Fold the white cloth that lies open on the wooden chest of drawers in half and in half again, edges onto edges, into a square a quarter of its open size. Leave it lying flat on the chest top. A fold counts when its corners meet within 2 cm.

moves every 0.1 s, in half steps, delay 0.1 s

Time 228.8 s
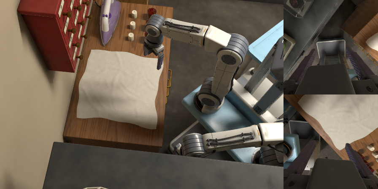C565 R519799434500600500438500578080e585727402 L546801320500600500438500578080e619731327

hold
R501506504500498500500 L497506507500498500500
R501514509500494500497 L495514518500494500497
R502524518500490500500 L490524528500490500500
R505530526500486500500 L485532536500486500500
R508538531500482500500 L481540544500484500500
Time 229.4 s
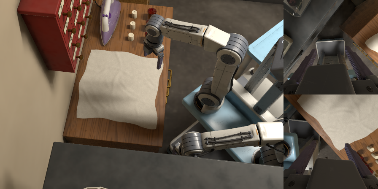C565 R519801436500600500435500576077e584727403 L545803322500600500435500576077e618731328

R512546533500480500496 L477544552500480500496
R513552534500478500500 L474548558500478500500
R514554539500478500497 L471552562500476500497
R513558544500476500500 L469556566501476502500
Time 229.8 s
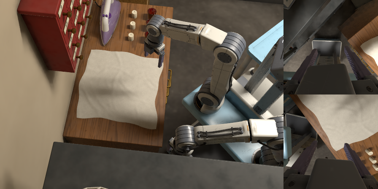C565 R521808441500600500427500568073e582727404 L542810331500600500427500569073e613733330

R510560548500474500500 L470558570501474502500
R511562550502472499500 L468562574501474502500
R511564553503472501495 L465564578500472500495
R513566552501472502500 L463566582500472500500
